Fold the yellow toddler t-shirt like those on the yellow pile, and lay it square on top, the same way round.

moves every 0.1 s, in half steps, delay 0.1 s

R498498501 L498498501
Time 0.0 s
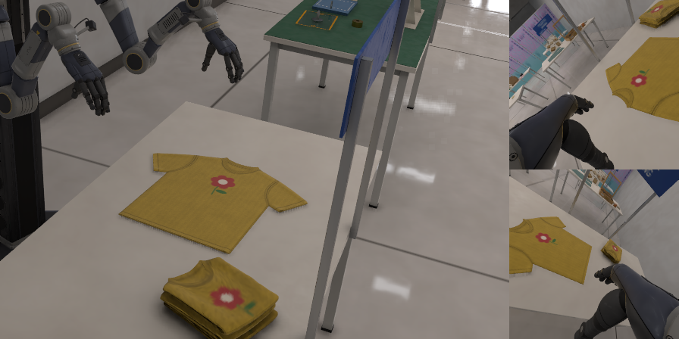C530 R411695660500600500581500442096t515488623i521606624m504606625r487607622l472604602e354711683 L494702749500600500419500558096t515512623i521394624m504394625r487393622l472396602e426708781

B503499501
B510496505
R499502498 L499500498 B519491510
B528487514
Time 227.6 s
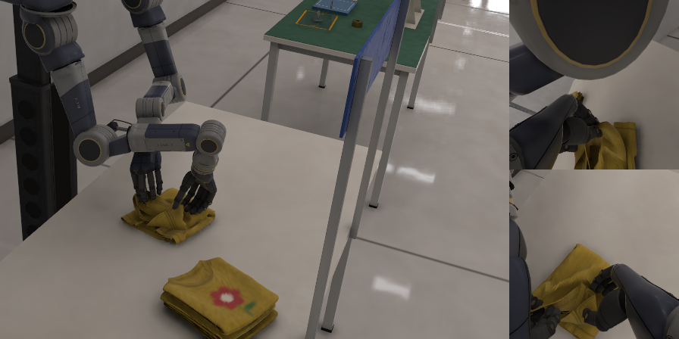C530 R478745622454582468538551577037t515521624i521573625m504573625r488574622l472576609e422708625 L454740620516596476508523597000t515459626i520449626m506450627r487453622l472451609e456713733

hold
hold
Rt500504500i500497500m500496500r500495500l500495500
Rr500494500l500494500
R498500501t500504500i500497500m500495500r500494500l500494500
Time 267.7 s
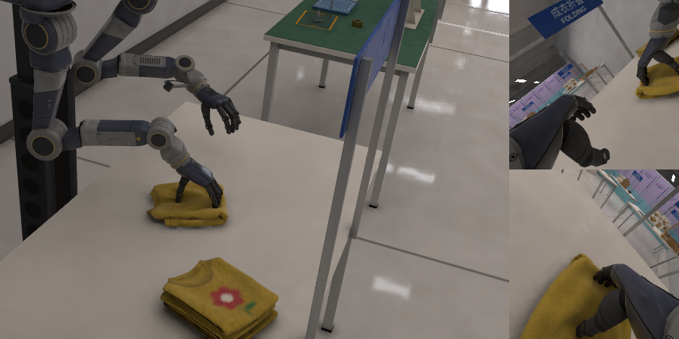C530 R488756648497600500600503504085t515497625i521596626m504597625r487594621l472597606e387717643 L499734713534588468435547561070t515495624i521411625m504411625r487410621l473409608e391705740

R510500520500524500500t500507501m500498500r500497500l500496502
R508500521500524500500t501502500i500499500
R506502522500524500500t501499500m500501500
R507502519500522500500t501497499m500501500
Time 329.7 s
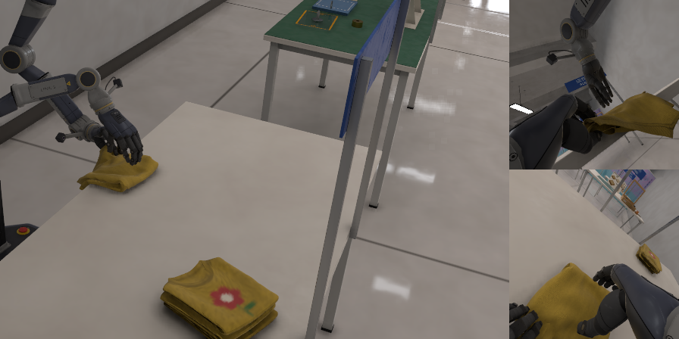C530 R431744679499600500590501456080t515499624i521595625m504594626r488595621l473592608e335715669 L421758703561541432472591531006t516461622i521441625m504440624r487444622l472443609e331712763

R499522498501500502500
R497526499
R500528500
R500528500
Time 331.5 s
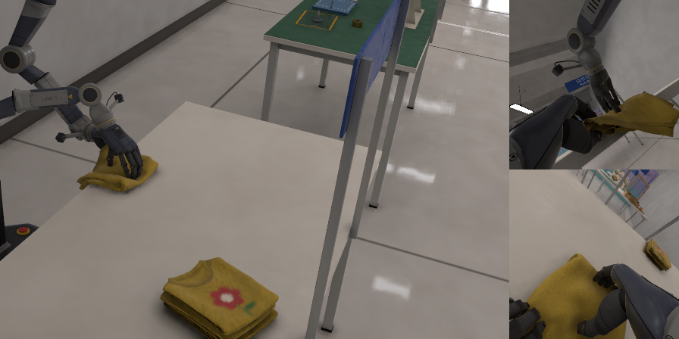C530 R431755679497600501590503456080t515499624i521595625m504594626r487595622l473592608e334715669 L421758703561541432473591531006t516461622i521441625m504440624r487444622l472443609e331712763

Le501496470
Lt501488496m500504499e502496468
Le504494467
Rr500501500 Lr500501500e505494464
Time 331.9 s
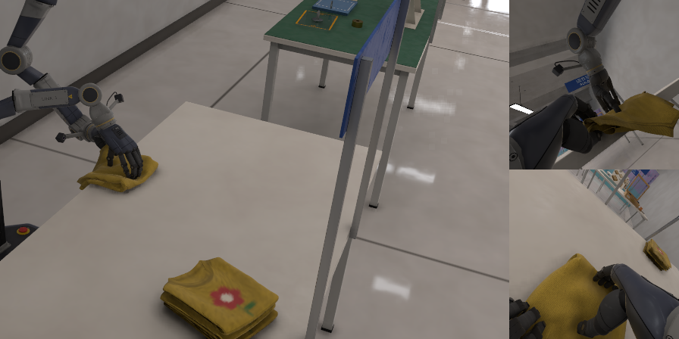C530 R431755679497600501590503456080t515499624i521595625m504594626r488594621l473592608e334715669 L421758703561541432472591531005t516461623i521441625m504440625r487444622l472443609e331710756

Li499510497l500501500e508494465
L498500501t500492497i499506498m500501499r500498500l499498501e507496474
L498502501t499509501i500492501m500488501r500489501l498485503
L499504503t499529502i500476501m500477501r500471501l499471501
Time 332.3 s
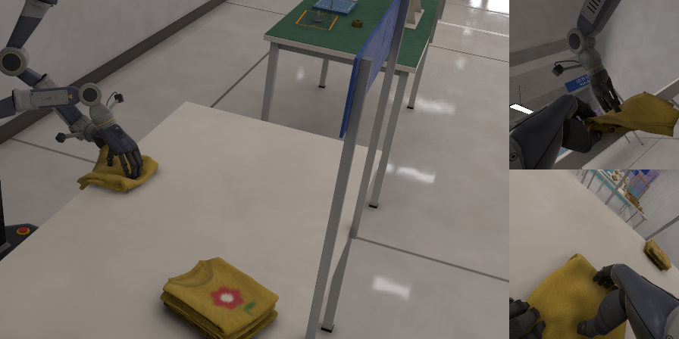C530 R431755679497600501590503456080t515499624i521595625m504594626r487595621l473592608e333715669 L421758703561541432472591531008t516462623i521440625m504437625r487441622l471439611e331709751

Lt499535502i500472501m500473501r500468499l500471498
L497500504t500529500i500476499l501483497
L497500504t500514499i500489499m500490499l502491497
L497500504l501494498
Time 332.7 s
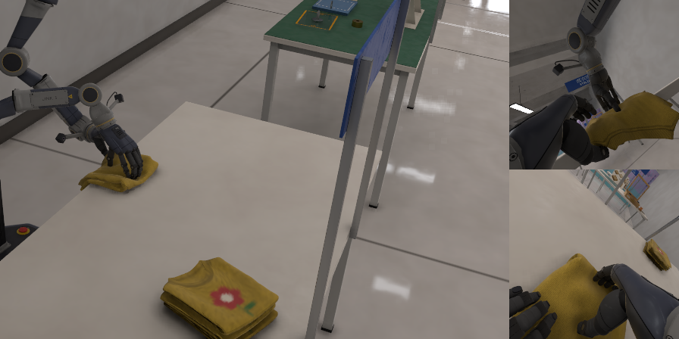C530 R431755679497600501590503456080t515499624i521595625m504594626r487595621l473592608e333715669 L421759703560541432472591531070t515496624i521410626m503411626r487410621l472413610e332709751

L498500505
L498500510
L500500513502498499500
L502498519
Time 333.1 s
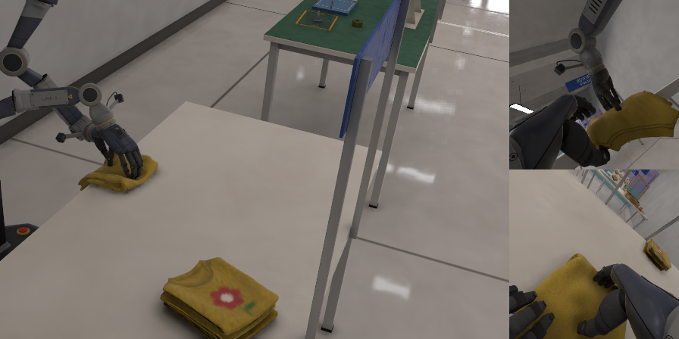C530 R431755679497600501590503456080t515499624i521595625m504594626r487595621l473592608e333715669 L421759705561542433473591531072t515497624i521410626m503410625r487409621l472408608e332709751

L504498527501498502500
L508498534501496502500
L509496538501496502500
L509496538501496502500
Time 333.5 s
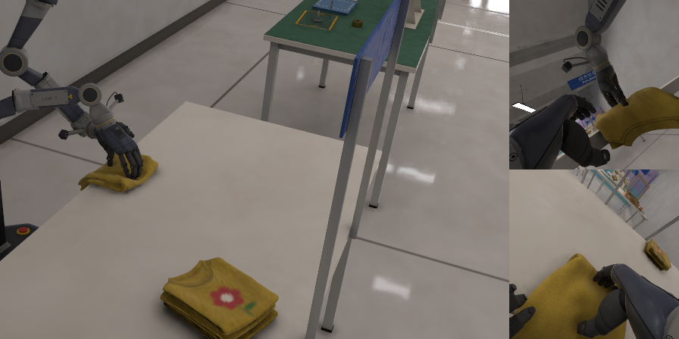C530 R431755679497600501590503456080t515499624i521595625m504594626r487595621l473592608e333715669 L423759712562543434471590531072t515497624i521410626m503410625r487409621l472408608e331709752

L509494533503496501500
L509488529504498505500
L507482523509498509500
L507472519512498512500e475486481
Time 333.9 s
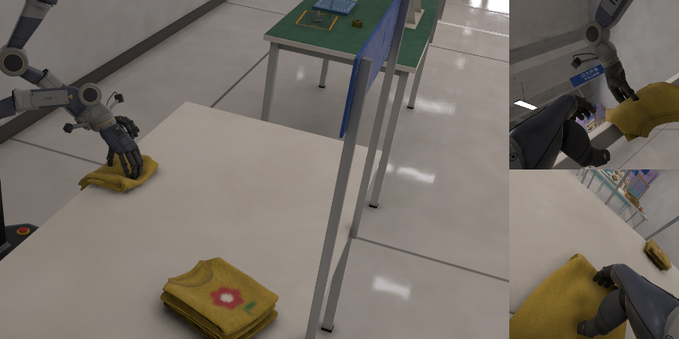C530 R431755679497600501590503456080t515499624i521595625m504594626r487595621l473592608e333715669 L425756719562548438467588535072t515497624i521410626m503410625r487409621l472408608e330709751

L506462517512498512500e476480469
L506454517511496513500e481478465
L506448517511496514500e483476464
L506448517513498514500e488480466
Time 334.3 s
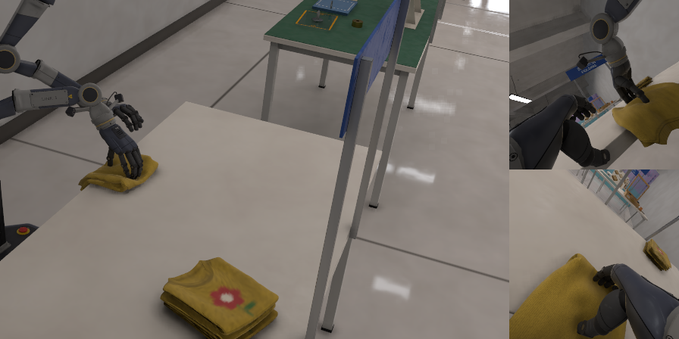C530 R431755679497600501590503456080t515499624i521595625m504594626r487595621l473592608e334715669 L427747723557560444457580542072t515497624i521410626m503410625r487409621l472408608e325704744

L506452517512498512500
L508458516513498514500e494490487
L510464515516500519500e500494491
L512468516520500524500
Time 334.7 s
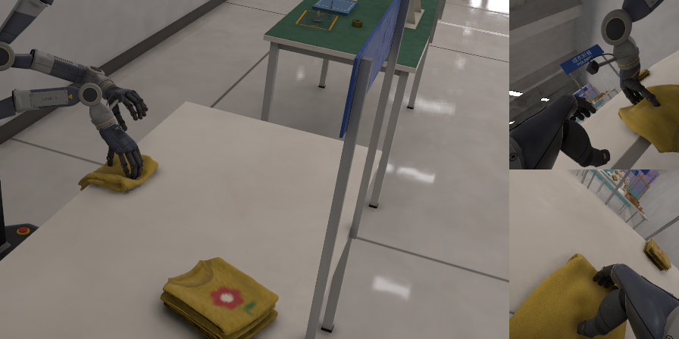C530 R431755679497600501590503456080t515499624i521595625m504594626r487595621l473592608e334715669 L429738726550572452448569550072t515497624i521410626m503410625r487409621l472408608e323701741

L513470518520500524500
L511472517520500524500
L512474516522500523500
L513476518522500523500
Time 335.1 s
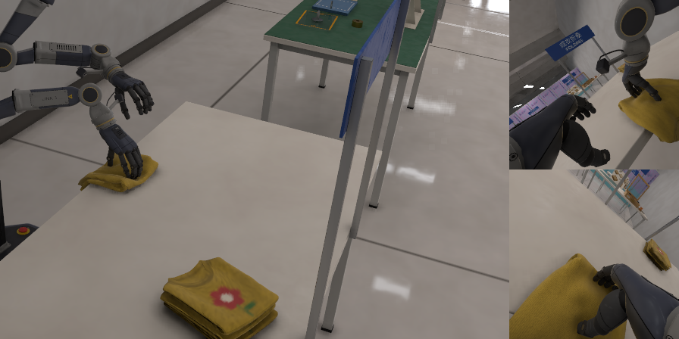C530 R431755679497600501590503456080t515499624i521595625m504594626r487595621l473592608e334715669 L431733731535587466437549560072t515497624i521410626m503410625r487409621l472408608e326705746

L513478518520500524500
L510484515515498517500
L503492507506498508500
L498498501
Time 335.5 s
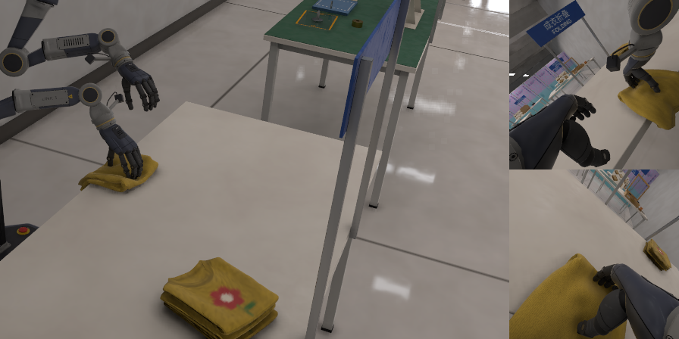C530 R431755679497600501590503456080t515499624i521595625m504594626r487595621l473592608e334715669 L434730734524594477432534565072t515497624i521410626m503410625r487409621l472408608e333710752

hold
hold
L498500501
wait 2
L496500502
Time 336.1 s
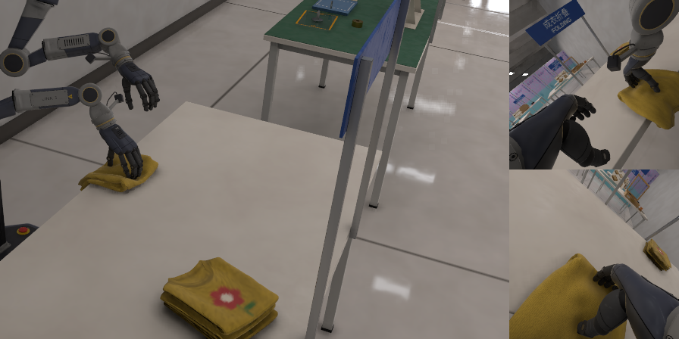C530 R431755679497600501590503456080t515499624i521595625m504594626r487595621l473592608e333715669 L433730734524594476432534565072t515497624i521410626m503410625r487409621l472408608e333710752

hold
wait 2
R497502499
hold
R498502501
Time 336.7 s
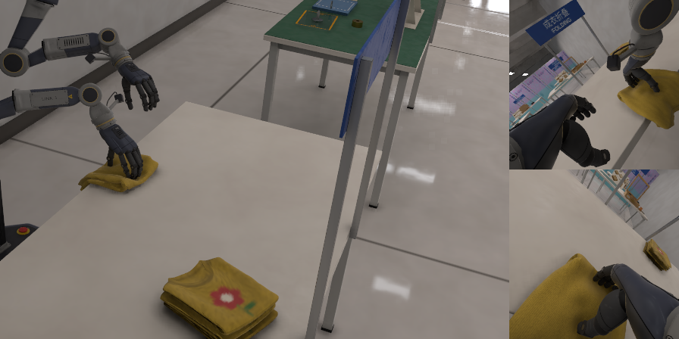C530 R431755679497600501590503456080t515499624i521595625m504594626r488595621l473592608e333715669 L433730734524594476432534565072t515497624i521410626m503410625r487409621l472408608e332710752

Rr500500501
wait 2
Rr500499500
Rm501500499
hold
B502500500
